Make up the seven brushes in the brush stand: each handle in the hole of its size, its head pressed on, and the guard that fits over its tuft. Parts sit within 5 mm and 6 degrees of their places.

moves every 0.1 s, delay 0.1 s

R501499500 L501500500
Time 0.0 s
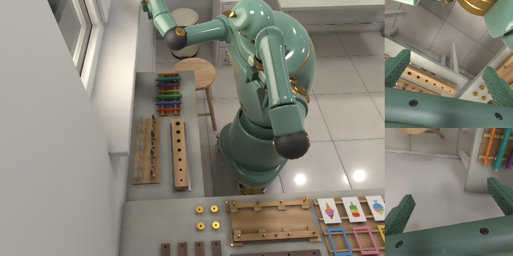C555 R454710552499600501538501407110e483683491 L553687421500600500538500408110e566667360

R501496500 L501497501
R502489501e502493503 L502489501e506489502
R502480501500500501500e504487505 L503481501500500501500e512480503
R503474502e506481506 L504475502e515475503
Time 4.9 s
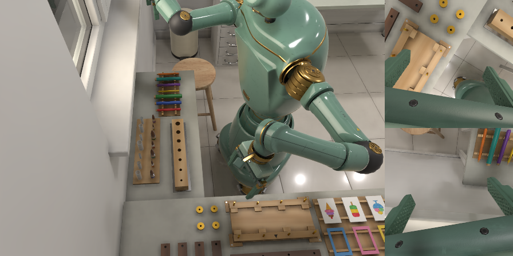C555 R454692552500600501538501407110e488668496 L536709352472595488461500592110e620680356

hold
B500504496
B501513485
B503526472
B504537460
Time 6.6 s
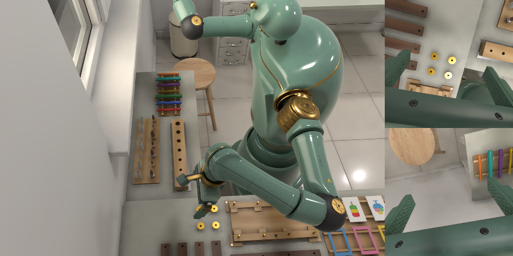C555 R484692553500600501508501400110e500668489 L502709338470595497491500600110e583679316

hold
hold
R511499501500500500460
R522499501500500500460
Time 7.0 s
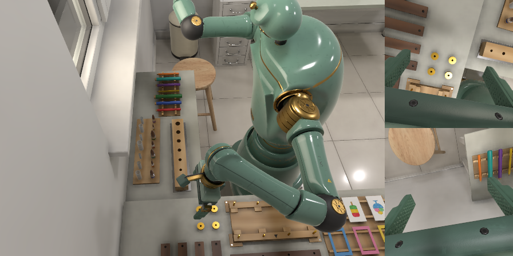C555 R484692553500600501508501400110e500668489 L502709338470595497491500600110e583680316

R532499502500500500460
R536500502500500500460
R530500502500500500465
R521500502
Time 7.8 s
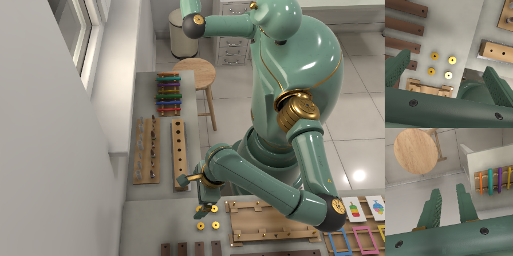C555 R502692554499600501508501400024e501665487 L502709338470595497491500600110e583680316

R501499501
R502499502500501499500
R503498504501502499500
R506497506503504499500
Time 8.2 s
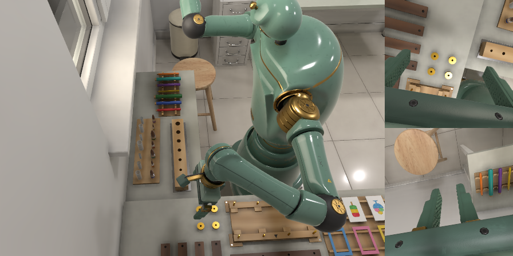C555 R503692554500600501507501400024e501665487 L502709338470595497491500600110e583680316

R508495508504505498500
R511494510504506498500
R513493512505508497500e495508510
R515491514507509496500e494512512
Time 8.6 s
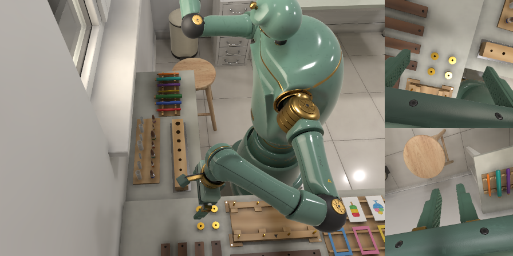C555 R507690558503600507499507400024e499668490 L502709338470595497491500600110e583679316

R517489515508510496500e494512513
R520488515509512496500e494512514
R523485514511513495500e494514515
R524483513512514494500e494517517
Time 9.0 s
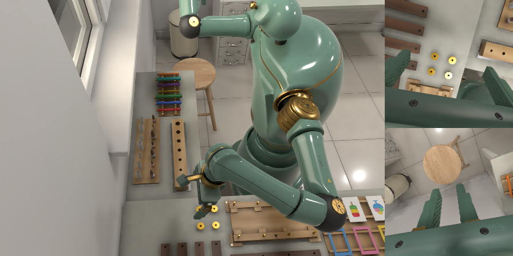C555 R514685564512598518483520403024e497673496 L502709338470595497491500600110e583680316

R525481512513516493500e495518519
R526478510515517493500e496519520
R527476506516517492500e496521522
R527474502518518492500e497523523
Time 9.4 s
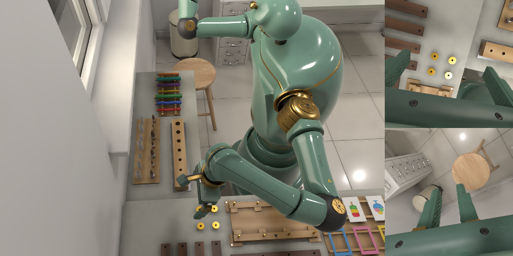C555 R525676569528590534464542417024e495681505 L502709338470595497491500600110e583680316

R525472497520518492500e499524525
R524470492521519491500e500527526
R521470487523519490500e503527527
R516471481525519490500e505528528
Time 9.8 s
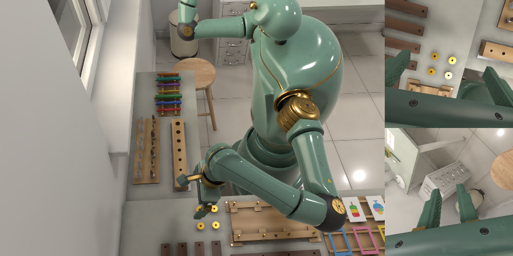C555 R535665567546575547453566442024e494689513 L502709338470595497491500600110e583680316

R513472475528518490500e507529530
R508475470529518489500e510530531
R503480464531517489500e513529532
R498486460533515488500e516529533
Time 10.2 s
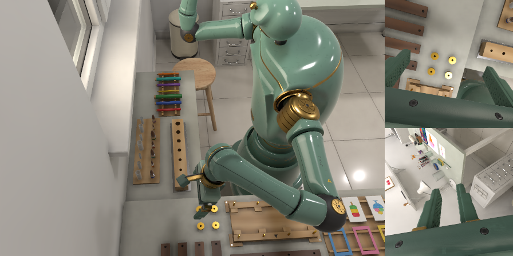C555 R540653556570544556455588488024e497701526 L502709338470595497491500600110e583679316

R494493456535513487500e519529534
R490501453537512486500e524528536
R488510451539513482500e531527540
R486519448540516476500e540526548
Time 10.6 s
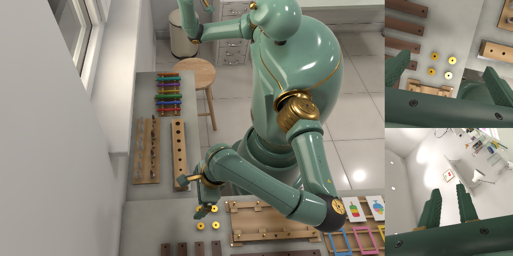C555 R537650537585499553475586543024e506714540 L502709337470595497491500600110e583680316

R484522450539520470500e547518554
R481519454537523468500e549505555
R477512459535526468500e545488552
R472505462533527470500
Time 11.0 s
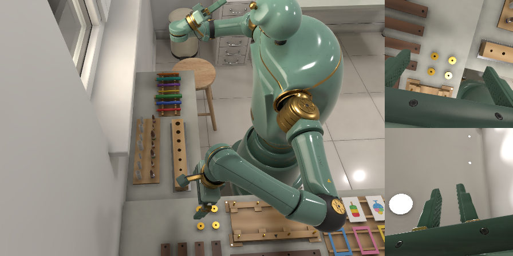C555 R528660513577436503530540587024e530719568 L502709338470595497491500600110e583679316

R466501467531526471500
R460499472530525470500e534453540
R456501479529525470500e535446536
R452507489528526469500e539445530
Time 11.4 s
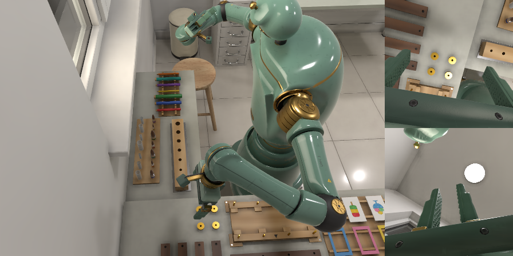C555 R513661500533422447565478573024e544701585 L502709338470595497491500600110e583679316

R449517502527528466500e545446523
R449527515525530464500
R453535528522532466500
R460542534522533471500e547467504
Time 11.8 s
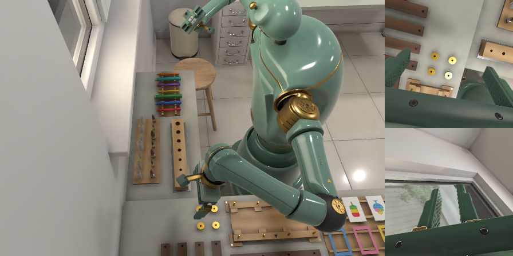C555 R494668501478443421563430533024e559684592 L502709338470595497491500600110e583680316

R468545533524531478500e538481500
R476544527527525486500e527492500
R483544516532517493500e513499500
R488541506537509499500
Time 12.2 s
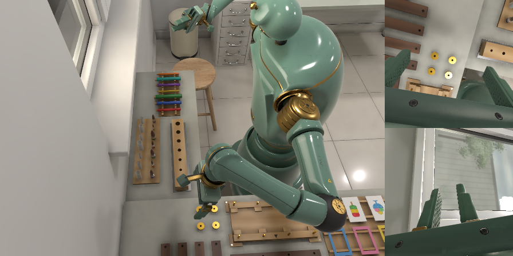C555 R480687514431486429539410480024e574675592 L502709338470595497491500600110e583680316

R494539498541501503500
R498536492543494506500e488509501
R502533489542488508500e485511501
R508531487541481508500e481510500
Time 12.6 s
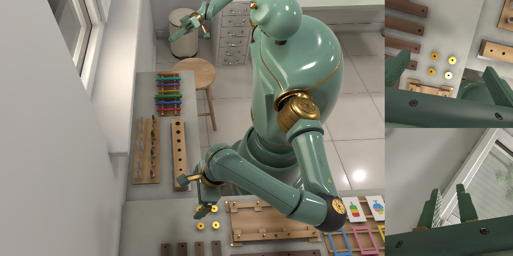C555 R476705514428524435541440432024e572677593 L502709338470595497491500600110e583679316

R512528488541477508500e480508499
R515524490539473509500
R517522492536470508500
R519519495534468508500
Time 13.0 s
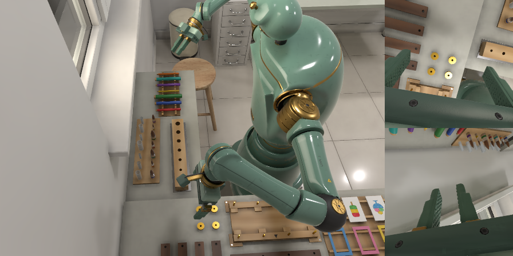C555 R481718509447558438575497434024e562681592 L502709338470595497491500600110e583679316

R521516498531466509500
R521513500529464508500
R521510502527463507500
R519508505524463507500e482498496
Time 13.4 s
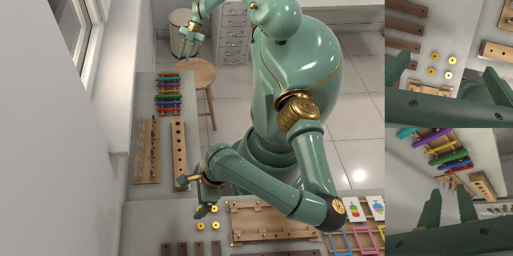C555 R489724508466577446594526479024e556682591 L502709338470595497491500600110e583679316

R518505507522463506500
R516502508520463505500
R514502509518464504500
R512500510516466504500
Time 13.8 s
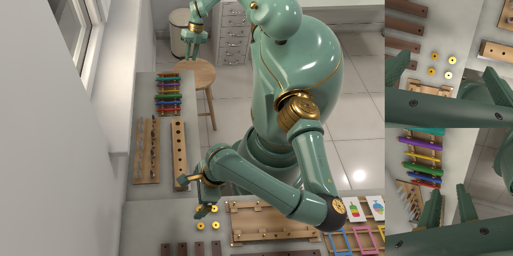C555 R497726510485591461585532542024e549682589 L502709338470595497491500600110e583679316

R511498511515467504500
R509497511513469503500e489495496
R506496511512471502500e490492496
R504495510511474502500e490496496
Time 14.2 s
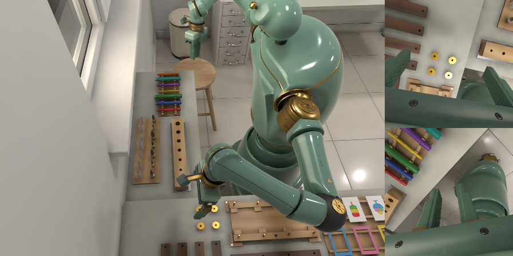C555 R502726515495597477551522583024e544681587 L502709338470595497491500600110e583680316

R504496509509476501500e491498496
R503496508508479500500e492498497
R502495507507482500500e493495496
R502496506506484500500e495497498
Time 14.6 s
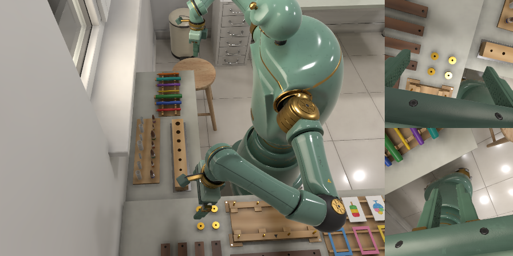C555 R503724519500600490516510598024e540679586 L502709338470595497491500600110e583680316

R501496505505487501500
R500498504504490500500
R500498503503493500500
R501498502502496500500
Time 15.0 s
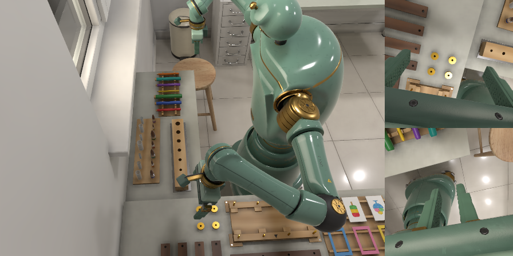C555 R503723521501600498494502600024e538678585 L502709338470595497491500600110e583680316

hold
hold
R493507493500500500494
R485515485
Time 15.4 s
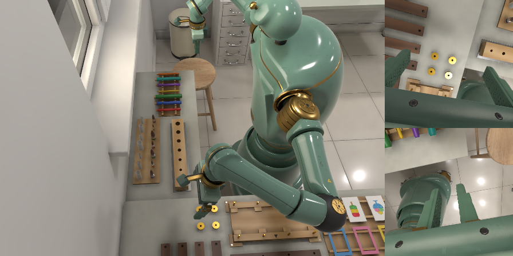C555 R504722521501600500492500600024e538678585 L502709338470595497491500600110e583680316

R478522478
R473526474
R471528471499501501500
R470528470
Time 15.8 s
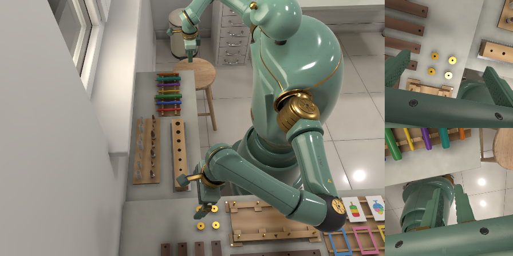C555 R493733511501600500491500600018e522683575 L502709338470595497491500600110e583680316

R470529470500501501500
R470529472500501501500
R467527476499501501500
R466525481499501501500
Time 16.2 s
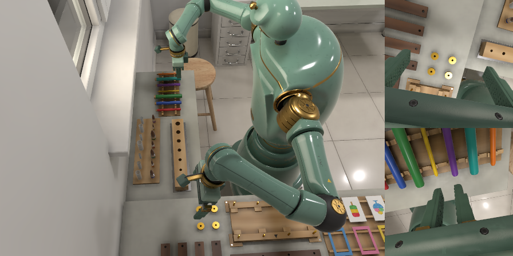C555 R480746499501600500493500600018e511691562 L502709338470595497491500600110e583680316

R471518488
R478511495
R487505499
hold
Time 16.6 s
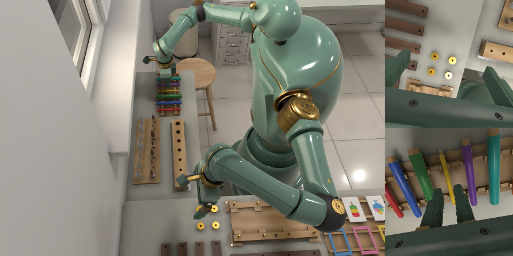C555 R469752494501600500493500600018e507695556 L502709338470595497491500600110e583680316

hold
hold
R500499500
hold
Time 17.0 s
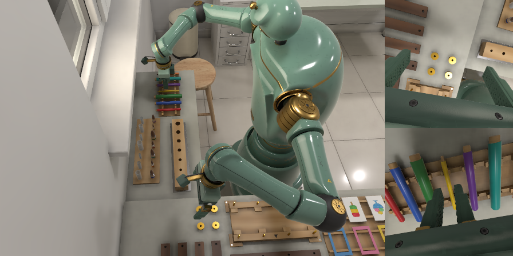C555 R468753494501600499494501600018e507695555 L502709338470595497491500600110e583680316

R500498500
hold
hold
hold
R501512499
